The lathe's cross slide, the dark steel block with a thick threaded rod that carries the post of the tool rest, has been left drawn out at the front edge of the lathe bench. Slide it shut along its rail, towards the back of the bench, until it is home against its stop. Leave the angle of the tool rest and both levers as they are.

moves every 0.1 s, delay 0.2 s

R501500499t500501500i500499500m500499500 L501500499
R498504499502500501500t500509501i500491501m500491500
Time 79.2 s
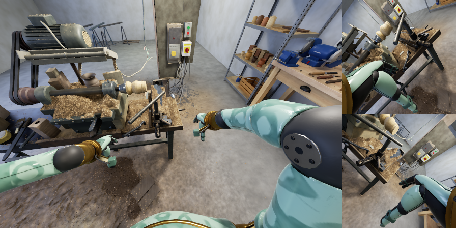C545 R530602327500600500485500599081t513490603i518589604m503590605e537523263 L440608303500600500515500401080t513510603i518411604m503411605e407544242

R492509500504500501500t500511501i500487501m500488500
R484518500507500501500t500514501i500487501m500488500
R476526499510500501500t500512500i500488500m500488500
R472529501513499502500t500512500i500489500m500488500
R468531502514499503500t500512500i500490500m500488500
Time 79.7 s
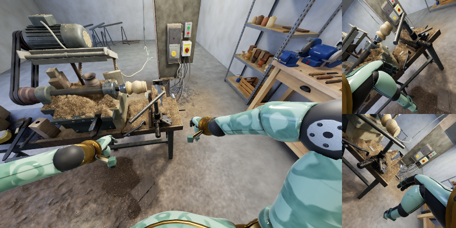C545 R524609328499600508485492599061t513503605i518575606m503577605e547525268 L440608303500600500515500401080t513510603i518411604m503411605e407544243

R465532501514500503500t500512500i500488500m500488500
R465533499514500503500t500510500i500488500m500488500
R465533499514499503500t500510500i500493500m500489500
R465533501514499502500t500503500i500494500m500494500
R467531502514499502500t500504500m500496500
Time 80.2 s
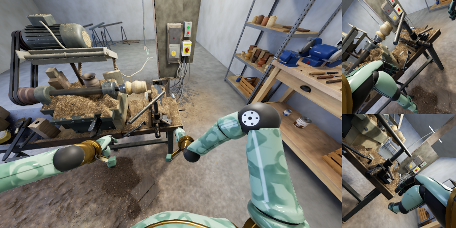C545 R505626329495594533486467593026t513519605i518557606m503558606e544545290 L440608303500600500515500401080t513510603i518411604m503411605e407544242

R470528503514499503500t500503499i500496499m500498499
R474523505514499503500t501514496i500490497m500494498
R477517507513498502500t500504499i500497499m500498499
R483511507510498501500t501509497i500494498m500497499e488529498
R490506505507499501500t500495502i500505501m500503501e498522499
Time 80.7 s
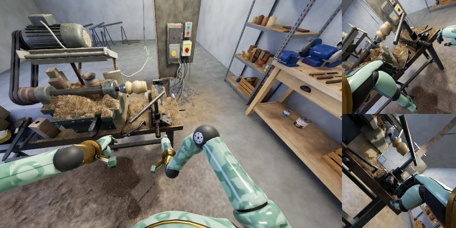C545 R488641333491582556487443581007t513530603i518548604m503550604e525569295 L440608303500600500515500401080t513510603i518411604m503411605e407544242

R496502504505500501500e501514500
Rt499494502e498505499
hold
hold
hold
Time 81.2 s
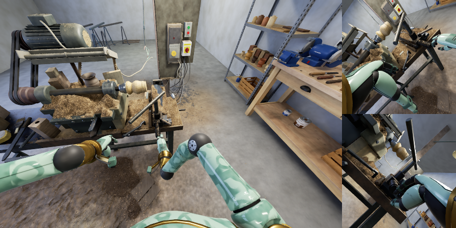C545 R484643336489576564488435575013t513527604i518552605m503553605e522579294 L440608303500600500515500401080t513510603i518411604m503411605e407543242

hold
R501499498
R502499498
hold
hold
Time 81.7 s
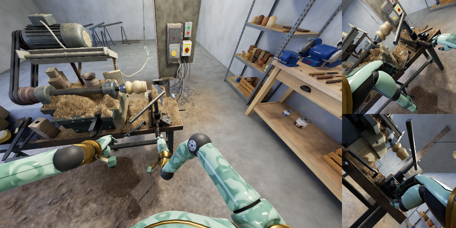C545 R484643335489576564488435575014t513526604i518552605m503553605e521578294 L440608303500600500515500401080t513510603i518411604m503411605e407543242

Rt500501500
R498500501t500505500i500496500m500495500
R495501503e501507500
R493501505t500505500m500495500e504510501
R494501507t500505500i500496500m500495500e501509500
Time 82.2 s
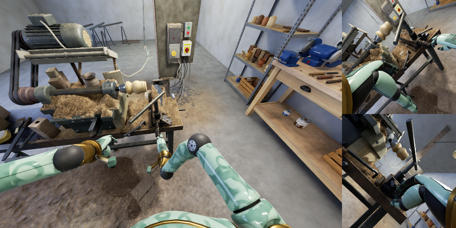C545 R483643336489576564488435575010t513528604i518550605m503551605e521579294 L440608303500600500515500401080t513510603i518411604m503411605e407544242

R496501509t500504500i500496500m500495500e499505499
R497500511t500505500i500496500m500496500e499502499
R497500514i500496500m500500502e501505500
R497501518t500506498i500499499m500504502e502506500
R497502522t500507498i500500501m500505503e499504499
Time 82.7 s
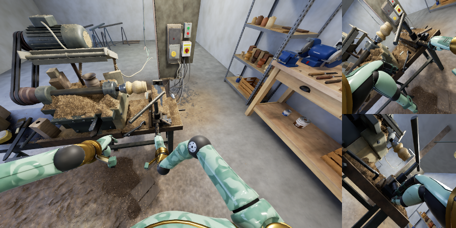C545 R480643341489576564488435575000t513533605i518543604m504536602e521582296 L440608304500600500515500401080t513510603i518411604m503411605e407544244

R497503524t500508497i500501500
R497503524t500508498i500501501 L499502505
R496503522
R497502519
R498502516t500507498
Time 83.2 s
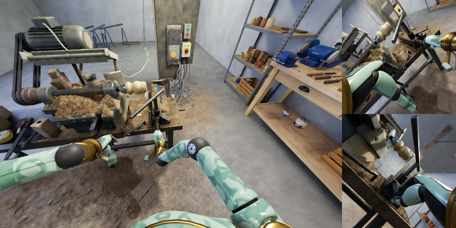C545 R478643351489576564488435575000t513532605i517540604m504534601e521584296 L439608305500600500515500401080t513510603i518411604m503411605e407544246

R498501514i500502501
R499501513i500502500
R499501512
R499501511
R499501510
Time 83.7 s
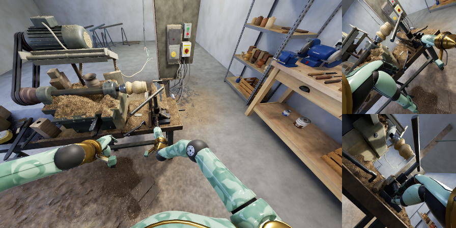C545 R477643356489576564488435575000t513532606i517540604m504534601e520586295 L440608304500600500515500401080t513510603i518411604m503411605e407544245

R499501509
R499501508i501502501
R499502508t499507497
R499502508
hold
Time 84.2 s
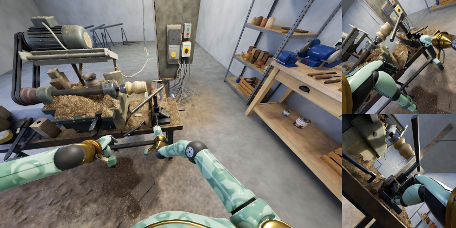C545 R476643358489576564488435575000t513532606i517540603m504533601e519587295 L440608305500600500515500401080t513510603i518411604m503411605e406544245

Rt499507498
Rm499508504
R500502505499499499500t499506498i501504501
R502501495497499499500t499495501i502516504m499520507
R506499483495500499500t498472501i504535504m498536508
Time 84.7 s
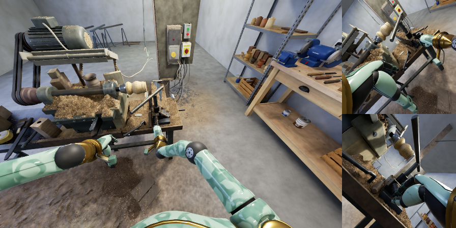C545 R476643358489576564488435575000t513532605i518539603m504533601e519588295 L440608305500600500515500401080t513510603i518411604m503411605e406544246

R511495469493500499500t499457498i501543500m498548503
R515491460493500499500t500463496i500539496m499540499
R518489457493500499500i497527493m501523497 L503498495
R518489460492500499500i498509497m502511498
R514492470493501498500t500497499i499500500m501505499
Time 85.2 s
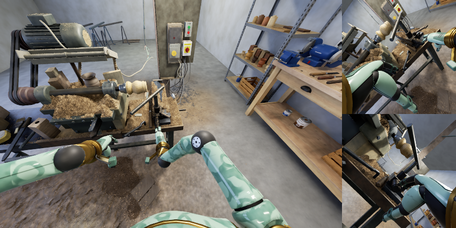C545 R482641341490583556486444581079t512494604i520587605m502583607e524577294 L441608303500600500515500401080t513510603i518411604m503411605e408543242

R509494482495501498500t500499500e509491502
R505497492497500499500i500497501e505496501
Rt501501501e501498500
hold
L502499498
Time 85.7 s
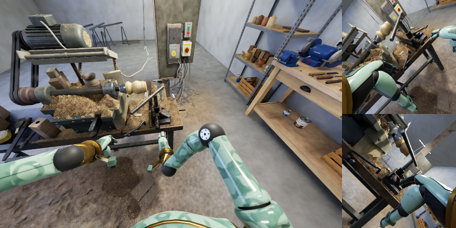C545 R487638330492588548485452586081t512488603i518590604m503590605e528569296 L440608303500600500515500401080t513510603i518411604m503411605e407544242

hold
hold
hold
hold
hold
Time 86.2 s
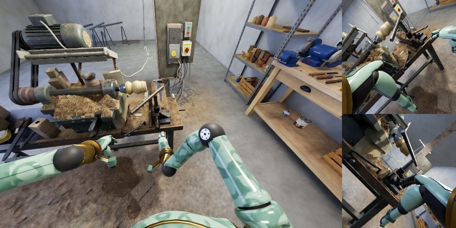C545 R487638330492588548485452586081t513489603i518589604m503590605e528569296 L440608303500600500515500401080t513510603i518411604m503411605e407544242

hold
hold
hold
hold
hold
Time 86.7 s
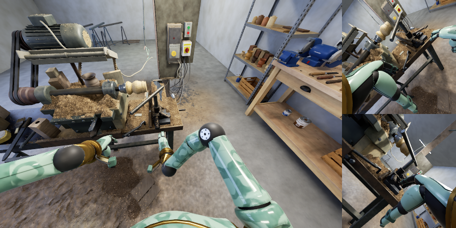C545 R487638330492588548485452586081t513489603i518589604m503590605e528568296 L440608303500600500515500401080t513510603i518411604m503411605e407543242

hold
hold
hold
hold
hold
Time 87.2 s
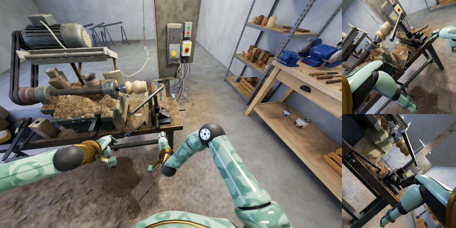C545 R487638330492588548485452586081t513489603i518589604m503590605e528568296 L440608303500600500515500401080t513510603i518411604m503411605e407544242

done
